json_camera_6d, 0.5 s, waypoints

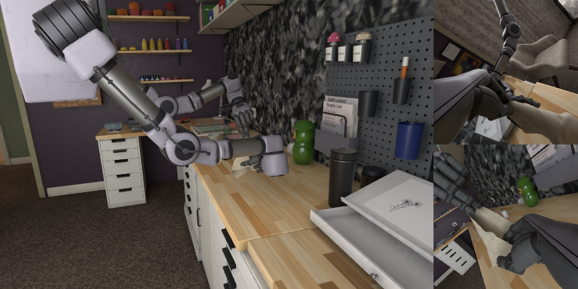R 117 71 1033, -68 23 69, 66 -22 72, 22, tips 15 29 124, 22 65 125, 5 65 125, -11 40 66, -27 37 60. L 113 -42 1042, 31 94 -11, 15 7 99, 0, tips 14 -39 126, 21 -50 126, 5 -48 126, -12 -41 59, -27 -39 53. Base. Camera 495, -4 -97 -26
{"right": {"position": [0.117, 0.071, 1.033], "rotation": [-0.320, -0.947, -0.002, 0.655, -0.223, 0.722], "gripper": 0.022, "thumb": [0.015, 0.029, 0.124], "index": [0.022, 0.065, 0.125], "middle": [0.005, 0.065, 0.125], "ring": [-0.011, 0.040, 0.066], "little": [-0.027, 0.037, 0.060]}, "left": {"position": [0.113, -0.042, 1.042], "rotation": [-0.938, 0.325, 0.122, 0.151, 0.066, 0.986], "gripper": 0.000, "thumb": [0.014, -0.039, 0.126], "index": [0.021, -0.050, 0.126], "middle": [0.005, -0.048, 0.126], "ring": [-0.012, -0.041, 0.059], "little": [-0.027, -0.039, 0.053]}, "base": [0.000, 0.000, 0.000]}

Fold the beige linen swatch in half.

{"right": {"position": [0.117, 0.071, 1.033], "rotation": [-0.320, -0.947, -0.002, 0.655, -0.223, 0.722], "gripper": 0.012, "thumb": [0.015, 0.034, 0.124], "index": [0.022, 0.060, 0.125], "middle": [0.005, 0.061, 0.125], "ring": [-0.011, 0.040, 0.067], "little": [-0.027, 0.037, 0.060]}, "left": {"position": [0.113, -0.042, 1.042], "rotation": [-0.938, 0.325, 0.122, 0.151, 0.066, 0.986], "gripper": 0.000, "thumb": [0.015, -0.050, 0.122], "index": [0.020, -0.044, 0.124], "middle": [0.005, -0.044, 0.124], "ring": [-0.011, -0.041, 0.059], "little": [-0.027, -0.039, 0.054]}, "base": [0.000, 0.000, 0.000]}
